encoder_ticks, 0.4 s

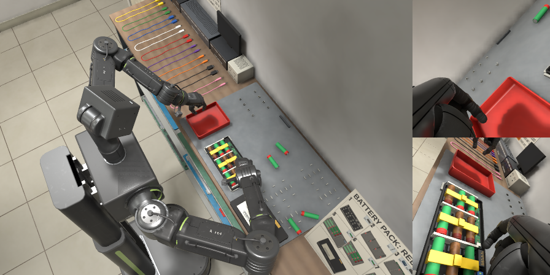R joints 92 52 -114 121 72 -33 10, 430 -92 86, 0 1 -100, 43 90 1, 43, tips 13 0 103, 13 73 99, 6 37 62, -9 33 56, -18 33 50. L joints 98 75 -123 137 27 -55 80, 431 243 102, 10 -1 -99, -99 10 -10, 12, tips 13 -22 105, 13 -57 106, 6 -37 62, -8 -34 55, -18 -33 50. Torso joints 710. Base. Camera 103 -617 1370, 19 49 -85, 88 -47 -7
3092,2636,756,3423,2873,1668,2167,43,13,0,103,13,73,99,6,37,62,-9,33,56,-18,33,50,3167,2905,644,3610,2359,1418,2953,12,13,-22,105,13,-57,106,6,-37,62,-8,-34,55,-18,-33,50,710,0,0,2048

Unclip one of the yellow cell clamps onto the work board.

3027,2564,800,3286,3254,1643,1577,20,14,17,91,14,59,92,5,36,61,-9,33,56,-18,33,49,3168,2905,644,3611,2359,1417,2953,12,12,-22,105,13,-57,106,6,-37,62,-8,-34,55,-18,-33,50,710,0,0,2048
